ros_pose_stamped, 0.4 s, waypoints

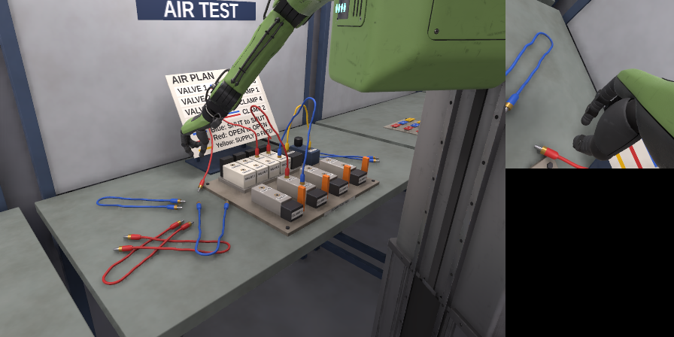R 313 -611 993, -7 -29 -96, 91 -41 6, 2, tips 20 32 124, 21 64 126, 6 33 91, -12 73 122. Base. Camera 303 397 1361, -15 -91 -39, -99 16 0
pose: {position: {x: 0.3130, y: -0.6113, z: 0.9926}, orientation: {x: 0.834, y: 0.532, z: -0.107, w: 0.102}}
gripper: {position: 0.0016}
thumb: {thumb_x: 0.0200, thumb_y: 0.0317, thumb_z: 0.1245}
index: {index_x: 0.0213, index_y: 0.0636, index_z: 0.1255}
middle: {middle_x: 0.0056, middle_y: 0.0332, middle_z: 0.0913}
ring: {ring_x: -0.0121, ring_y: 0.0733, ring_z: 0.1219}
base: {forward: 0.0000, left: 0.0000, turn_left: 0.000}

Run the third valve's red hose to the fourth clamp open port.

pose: {position: {x: 0.3088, y: -0.6290, z: 0.9835}, orientation: {x: 0.853, y: 0.517, z: -0.041, w: 0.060}}
gripper: {position: 0.0018}
thumb: {thumb_x: 0.0199, thumb_y: 0.0318, thumb_z: 0.1245}
index: {index_x: 0.0213, index_y: 0.0641, index_z: 0.1255}
ring: {ring_x: -0.0121, ring_y: 0.0731, ring_z: 0.1219}
base: {forward: 0.0002, left: 0.0000, turn_left: 0.000}
